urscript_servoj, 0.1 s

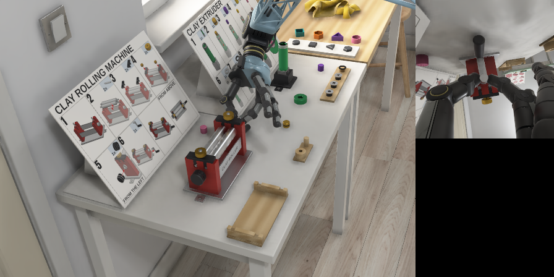R joints 26 73 -31 73 75 96 131, 713 -324 73, 25 81 -53, -89 41 21, 9, tips 0 -19 175, 30 95 176, 0 13 176, -30 95 176. Torso joints 530. Base. Camera 706 915 917, 7 -80 -59, -100 -1 -9
servoj([0.4496, 1.2738, -0.5336, 1.2739, 1.3070, 1.6755, 2.2825])
rq_move(240)
set_thumb([0.000, -0.019, 0.175])
set_index([0.030, 0.095, 0.176])
set_middle([0.000, 0.013, 0.176])
set_ring([-0.030, 0.095, 0.176])
set_torso([0.530])
set_base([0.000, 0.000, 0.0000])

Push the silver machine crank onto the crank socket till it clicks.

servoj([0.3838, 1.2500, -0.5778, 1.2836, 1.2563, 1.6274, 2.3303])
rq_move(255)
set_thumb([0.000, 0.000, 0.167])
set_middle([0.000, -0.016, 0.162])
set_base([0.000, 0.000, 0.0007])
